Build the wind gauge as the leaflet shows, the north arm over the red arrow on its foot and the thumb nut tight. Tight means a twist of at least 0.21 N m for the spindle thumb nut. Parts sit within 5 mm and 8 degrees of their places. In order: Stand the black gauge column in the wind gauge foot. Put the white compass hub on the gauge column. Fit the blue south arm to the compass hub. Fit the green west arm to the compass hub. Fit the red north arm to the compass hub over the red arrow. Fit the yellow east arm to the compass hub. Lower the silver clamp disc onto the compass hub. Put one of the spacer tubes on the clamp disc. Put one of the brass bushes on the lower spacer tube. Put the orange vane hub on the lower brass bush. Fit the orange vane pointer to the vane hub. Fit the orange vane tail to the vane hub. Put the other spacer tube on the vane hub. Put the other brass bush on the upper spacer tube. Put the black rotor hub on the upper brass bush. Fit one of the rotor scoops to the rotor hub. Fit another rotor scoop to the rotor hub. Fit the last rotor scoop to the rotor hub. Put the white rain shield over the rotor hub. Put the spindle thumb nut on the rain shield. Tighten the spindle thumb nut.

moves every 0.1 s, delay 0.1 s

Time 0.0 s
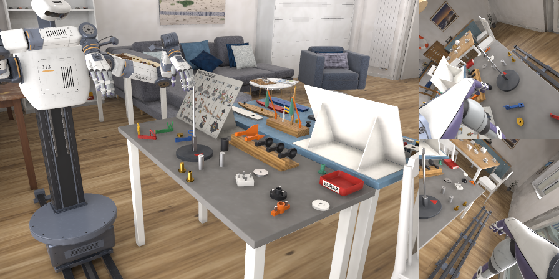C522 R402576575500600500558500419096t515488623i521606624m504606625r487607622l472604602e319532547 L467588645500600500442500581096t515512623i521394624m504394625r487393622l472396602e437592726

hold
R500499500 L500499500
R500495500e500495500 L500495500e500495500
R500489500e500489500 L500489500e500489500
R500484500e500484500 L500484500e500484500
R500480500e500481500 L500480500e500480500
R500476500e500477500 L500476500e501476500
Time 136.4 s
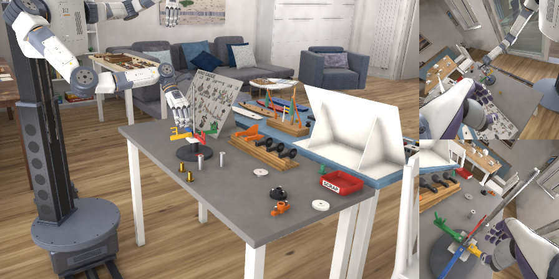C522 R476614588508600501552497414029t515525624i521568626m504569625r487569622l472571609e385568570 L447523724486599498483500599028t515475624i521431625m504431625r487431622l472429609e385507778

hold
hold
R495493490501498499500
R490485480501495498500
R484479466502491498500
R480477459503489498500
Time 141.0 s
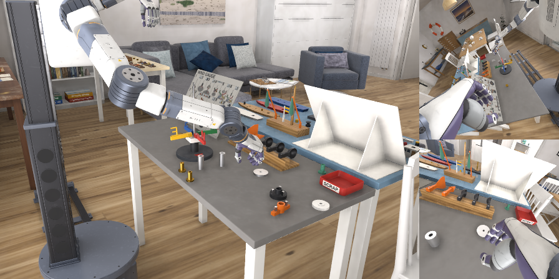C522 R537629535485594531591501541029t515525624i521568626m504569625r487569622l472571609e449555490 L418523721490599490428500569028t515475624i521431625m504431625r487431622l472429609e335507728

B504466544
B502474534
B500484521
B500493510
R499499501
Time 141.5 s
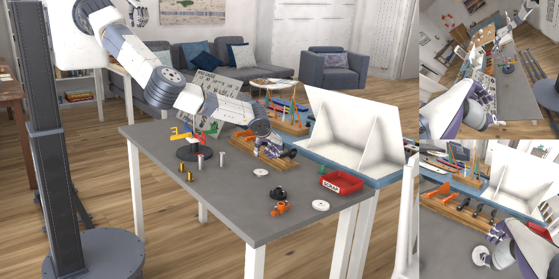C522 R552629547481594529584501554029t515525624i521568626m504569625r487569622l472571609e471555490 L407523714492599489418500558028t515475624i521431625m504431625r487431622l472429609e323507709

hold
hold
hold
hold
hold
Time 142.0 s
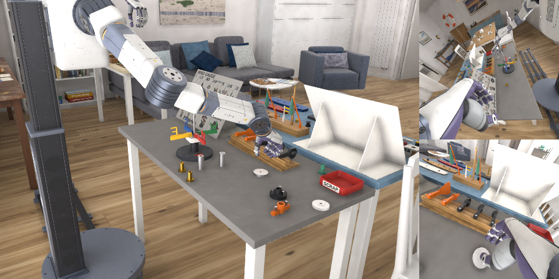C522 R552629549481594529584500554029t515525624i521568626m504569625r487569622l472571609e472555490 L406523715492599489418500558028t515475624i521431625m504431625r487431622l472429609e323507709

hold
hold
Ri500502500m500499500
Rt500493502i499510502m500491495r500496498l500499500
Rt500480502i497523502m501479480r501482487l503488496
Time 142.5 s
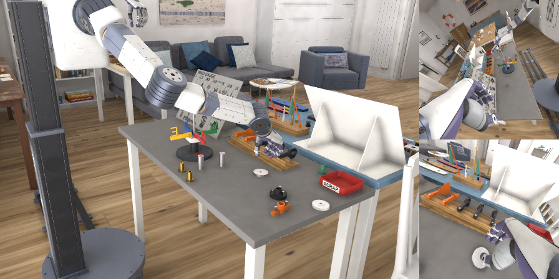C522 R552629548481594529584500554029t515525624i521568626m504569625r487569622l472571609e472555490 L406523714492599489418500558028t515475624i521431625m504431625r487431622l472429609e323507709

Rt500470500i495528499m501478464r502472468l506474483
Rt500471497i495526496m501487462r502478457l507469461
Ri498516496m501495472r502490463l503482460
Ri498507498m501499487r500499478
Rm500499494r500500491l500501488
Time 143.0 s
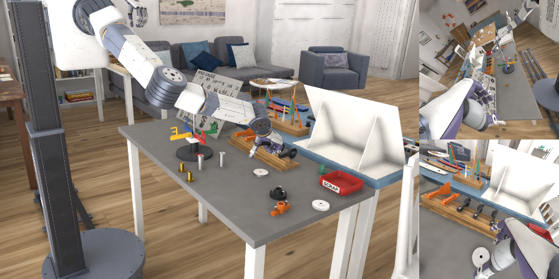C522 R552629548481594529584500554069t515491624i516605624m506544580r490539577l479538573e472555490 L406523714492599489418500558028t515475624i521431625m504431625r487431622l472429609e323507709

Rr500501496
R500505500t500510501i499489501l500500496
R499514499t500511501i500488501
R499523499t500513500i500487499r500500499
R500528499t500510496i500488490
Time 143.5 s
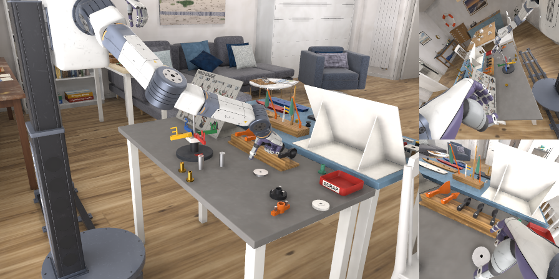C522 R552631548481594529584500554058t515496624i515595625m506543575r490540567l478539560e471556491 L406523714492599489418500558028t515475624i521431625m504431625r487431622l472429609e323507709

R500528499t500510492i500493493
R500529499t500505494i500496493
R499527499t500503494i500500497
R499524500t500502499i500498499
R499517500t499501498i500500499
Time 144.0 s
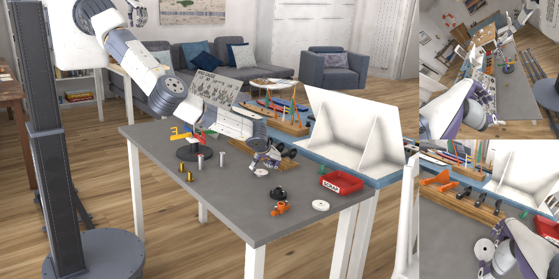C522 R551646548481594529584500554039t515509617i515583616m506543575r490540566l478539559e471564501 L406523714492599489418500558028t515475624i521431625m504431625r487431622l472429609e323507709

Rt500500498
hold
R500502500t500500499
hold
hold
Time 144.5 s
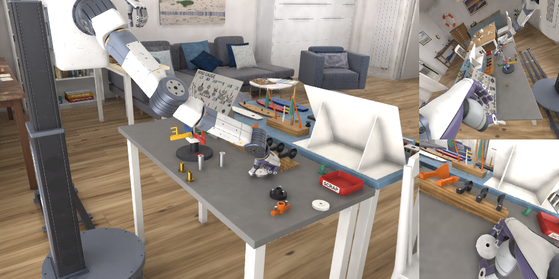C522 R551650548481594529584500554038t516510614i515583615m506543575r490540566l478539559e472566505 L406523714492599489418500558028t515475624i521431625m504431625r487431622l472429609e323507709

R500502500t500503497i501496494
R501503500t500506493i501495493
R501503500i501496494
R501502500t500504496i500496498
Rt500499502i499500500
Rt500504500i500496500m500500499r500500499
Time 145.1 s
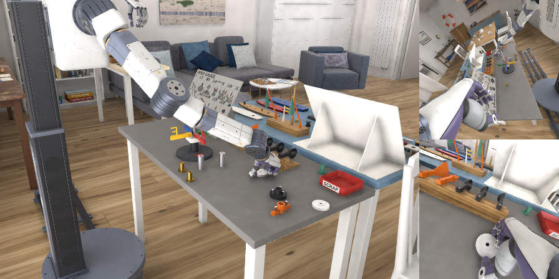C522 R551651547481594529584500554031t516515607i516578608m506543575r490540566l478539559e472566506 L406523714492599489418500558028t515475624i521431625m504431625r487431622l472429609e323507709

Rt500505499i501496499m500500497r500500497l501501498
R500500501
R500499501m500500497r500500497l501500497
Rt500506499i500495499m500500497l500500498
R500499500i500494499m500500497r500501498l500500498
Rt501506499m500500497r500501498l500501498
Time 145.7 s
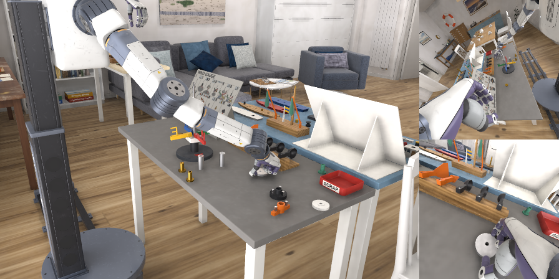C522 R552651548481594529584500554030t516516608i516578608m506543570r490540562l479539556e472566506 L406523714492599489418500558028t515475624i521431625m504431625r487431622l472429609e323507709

Rt501507498i501493498r500501498
Ri501492498m500501498r500501498l500501498
Rt500508498m500501498r500501498
R500498500t500509498i501491497r500501498
R500495500
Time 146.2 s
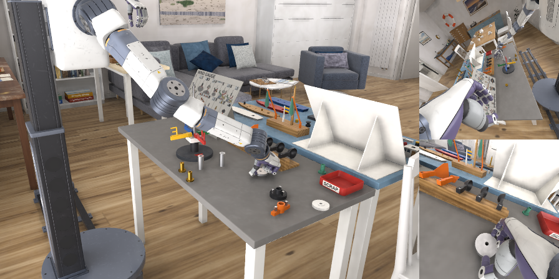C522 R551651548481594529584500554030t516516608i516578608m506544567r490542559l478541554e472566506 L406523714492599489418500558028t515475624i521431625m504431625r487431622l472429609e323507709

R500490500t501510498i502489497m500500498r500501498l500501499
R500485500
R500483500t501511498m500500498l500501498
R500483500
R500488501
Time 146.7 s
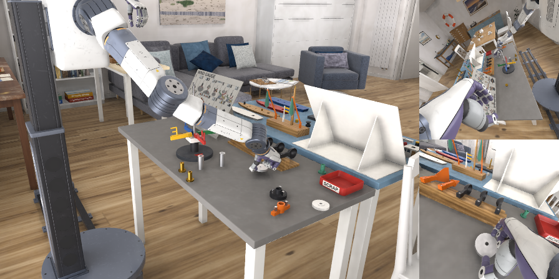C522 R552645548481594529584500554030t516516608i516578608m506545564r490543557l478542552e471564501 L406523714492599489418500558028t515475624i521431625m504431625r487431622l472429609e323507709

hold
R500499501
hold
hold
R497487502
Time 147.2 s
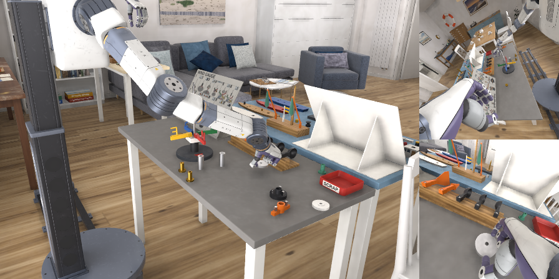C522 R552642548481594529584500554030t516516608i516578608m506545564r490543557l478542551e471563498 L406523714492599489418500558028t515475624i521431625m504431625r487431622l472429609e323507709

R492474505500499500500e499483476
R484463509500496500500t501511497i502489496m500501499r499500499
R476460514500494500500
R472457519500493500500
R472457522500494501500
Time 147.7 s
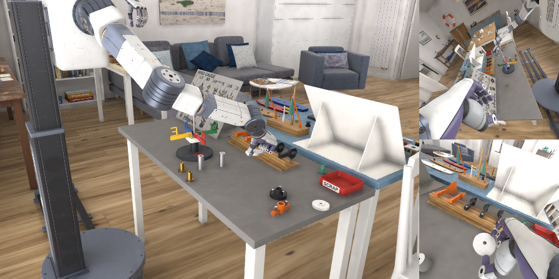C522 R546629552480594527582500558028t516517608i516577608m506545563r490543556l478542551e470554487 L406523714492599489418500558028t515475624i521431625m504431625r487431622l472429609e323507709

R472455523501494501500
R471454522501493501500
R471454520500493500500
R471454519500493500500
R471454519501493501500
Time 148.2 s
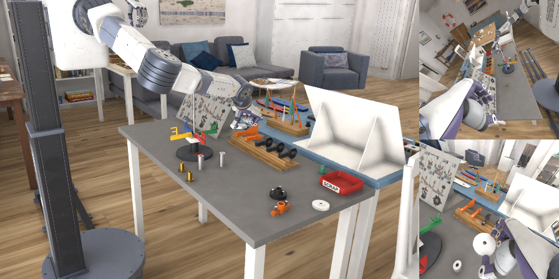C522 R531606562477594525574500567029t516517608i516577608m506545563r489543556l478542551e469540476 L406523714492599489418500558028t515475624i521431625m504431625r487431622l472429609e323507709

R472455520501493501500
R473457519500493501500
R472456519500493500500
R472457519500494500500
R472456520501494501500
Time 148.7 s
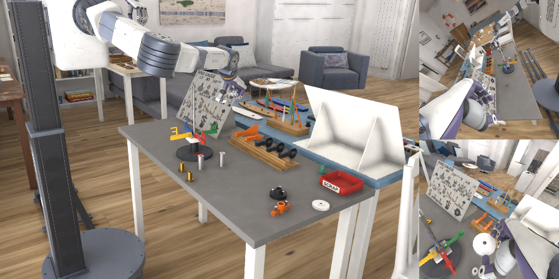C522 R516583572474594522566500575029t516517608i516577608m506545563r489543556l478542551e470529473 L406523714492599489418500558028t515475624i521431625m504431625r487431622l472429609e323507709

R471458521500493501500
R468461523500492500500
R463471527500491499500
R459484529500490499500
R462502526500490499500
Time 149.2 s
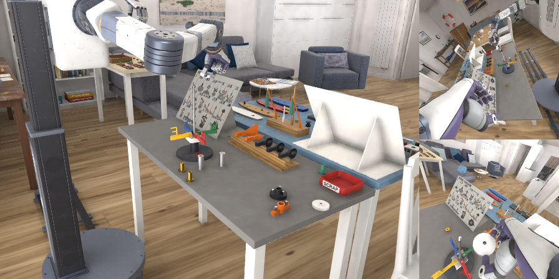C522 R500563583472594519556500583029t516517608i516577608m506545563r489543556l478542551e474530476 L406523714492599489418500558028t515475624i521431625m504431625r487431622l472429609e323507709

R469514522501492498500e506517514
R481520514501495499500
R492518506
R499512500
hold
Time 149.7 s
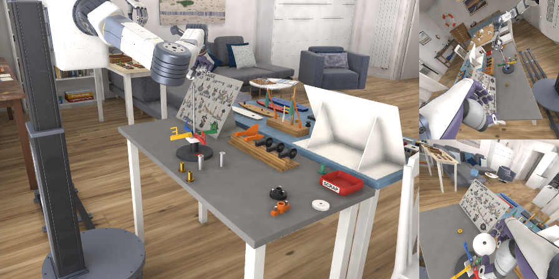C522 R486569592472595516546499589029t516517608i516577608m506545563r489543556l478542551e476538482 L406523714492599489418500558028t515475624i521431625m504431625r487431622l472429609e323507709

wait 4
R500500500
hold
hold
R501500500502500502500
R503500500503500504500
R505500499505500505500
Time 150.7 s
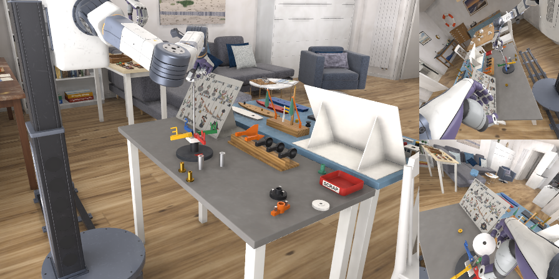C522 R486570592471594517546498589029t516517608i516577608m506545563r489543556l478542551e476538482 L406523714492599489418500558028t515475624i521431625m504431625r487431622l472429609e323507709

R505501499505500506500
R504501499504500505500
R503500501504500504500
R502500501
hold
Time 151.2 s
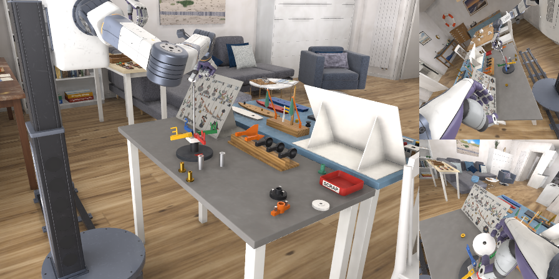C522 R488570592464590524546495589029t516517608i516577608m506545563r489543556l478542551e474537480 L406523714492599489418500558028t515475624i521431625m504431625r487431622l472429609e323507709

hold
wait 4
R499502500
R498503499
R498503499
R499502500
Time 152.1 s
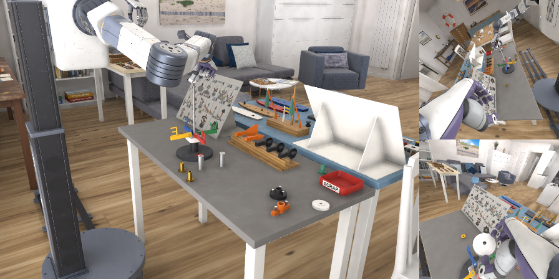C522 R488571592463590525546495588029t516517608i516577608m506545563r489543556l478542551e474537479 L406523714492599489418500558028t515475624i521431625m504431625r487431622l472429609e323507709

R499503501
R499504501
R500506500
R500507500t500511496i502488496
R499507500t501510497
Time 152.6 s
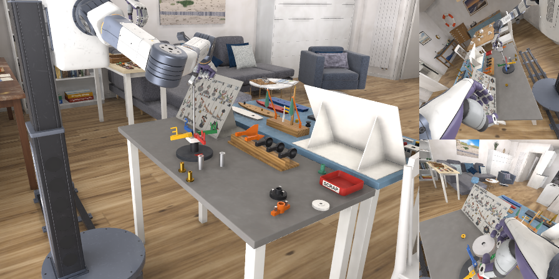C522 R488573593463590525546495588024t516520607i517573607m506545563r489543556l478542551e474538479 L406523714492599489418500558028t515475624i521431625m504431625r487431622l472429609e323507709

Rt501510498i500496500
Rt502510498i500497500
Rt502510497i500496500
Rt502511497i500495500
Rt502511497i501495500
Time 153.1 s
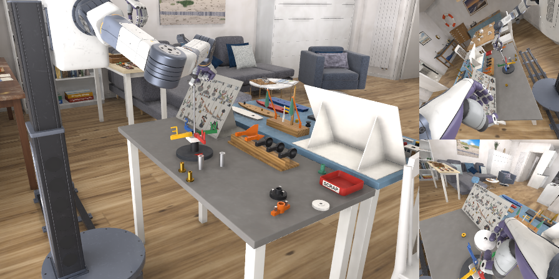C522 R488574592463590525546495589010t516528605i518561604m506545563r489543556l478542551e473538479 L406523714492599489418500558028t515475624i521431625m504431625r487431622l472429609e323507709

Rt502511497i501495499
Rt502511497i501496500
Rt502511497i500496500
Rt502511497i500496500
Rt502510496i500496499
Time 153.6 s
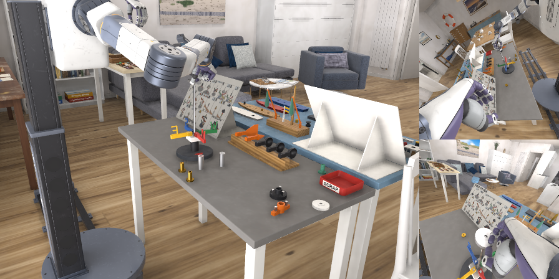C522 R488574592463590525546495589000t517535605i520554604m506545563r489543556l478542551e473538479 L406523714492599489418500558028t515475624i521431625m504431625r487431622l472429609e323507709

Rt502510496i501496500
Rt502510496
Rt502510496i501497500 Lt500501500i500499500
Rt502511495i500496499 Lt500508501i499490502m500507496r500504498l501501500
Rt502511495 Lt500521502i497477502m501519480r501518487l503512496
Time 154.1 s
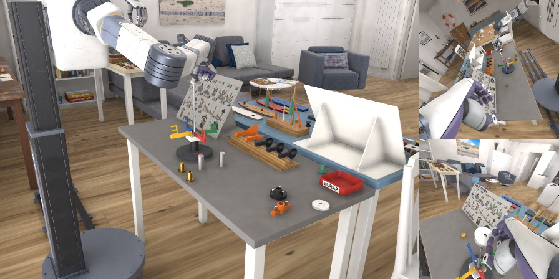C522 R488574592463590525546495589000t517538605i521550604m506545562r489543556l478542551e473538479 L406523714492599489418500558028t515475624i521431625m504431625r487431622l472429609e323507709

Lt500530500i495472500m501522464r502528468l506528482
Rt502512494i501495498 Lt501529497i496474496m501516459r502522457l506530464
Lm501506471r502510463l505517459
Li499493498r501502481l501503473
Lm501500495l500500489
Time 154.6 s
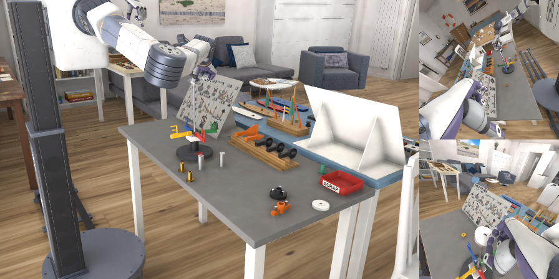C522 R488574592463590525546495588000t517539606i520550605m506545562r489543556l478542551e473538479 L406523714492599489418500558068t515510624i516396624m506456579r490460576l479462574e323507709

Lr500500495l500500495
L506499499499498501500t499491501i499505501m500500499r500499495
L518494494496494502500
L531489489494490503500t500492501i500505501
Rt503512494 L541488483491486505500t500494500i500501499
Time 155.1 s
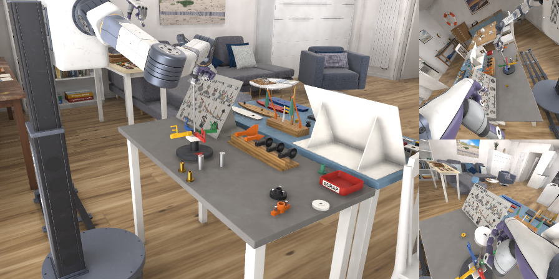C522 R488574592463590525546495588000t516539606i520550605m506545562r489543556l478542551e473538479 L409522712491599487416500555061t515505624i515402626m506456574r490460566l479461560e326507710

L546490478489483506500t500494500
L546496474488481505500t500495500
Ri501494497 L543502469488480504500t500494500i500496498
L538510463487480503500t500494500i500496498e511502502
L532517459486480502500t500495500i500491498e501501500
